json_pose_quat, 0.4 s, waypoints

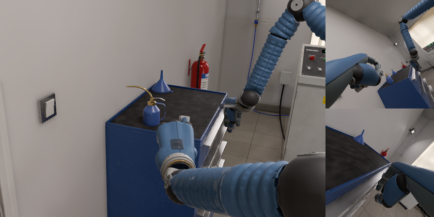R 615 -648 94, 9 -24 -97, 33 -91 26, 14, tips 27 55 198, 37 94 200, 7 95 199, -22 96 193. L 688 67 292, 32 -70 -64, -27 58 -77, 0, tips 56 -124 151, 50 -175 193, 10 -64 104, -18 -60 95. Camera 411 1042 840, 30 -88 -37, -94 -33 4
{"right": {"position": [0.615, -0.648, 0.094], "rotation": [0.128, 0.977, 0.172, 0.022], "gripper": 0.014, "thumb": [0.027, 0.055, 0.198], "index": [0.037, 0.094, 0.200], "middle": [0.007, 0.095, 0.199], "ring": [-0.022, 0.096, 0.193]}, "left": {"position": [0.688, 0.067, 0.292], "rotation": [0.090, -0.194, 0.885, -0.413], "gripper": 0.000, "thumb": [0.056, -0.124, 0.151], "index": [0.050, -0.175, 0.193], "middle": [0.010, -0.064, 0.104], "ring": [-0.018, -0.060, 0.095]}}

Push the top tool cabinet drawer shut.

{"right": {"position": [0.536, -0.649, 0.137], "gripper": 0.060, "thumb": [0.026, 0.032, 0.198], "index": [0.037, 0.118, 0.199], "middle": [0.007, 0.117, 0.199], "ring": [-0.022, 0.119, 0.194]}, "left": {"position": [0.686, 0.067, 0.293], "rotation": [0.091, -0.193, 0.886, -0.412], "index": [0.051, -0.175, 0.194], "middle": [0.010, -0.064, 0.103], "ring": [-0.018, -0.061, 0.095]}}
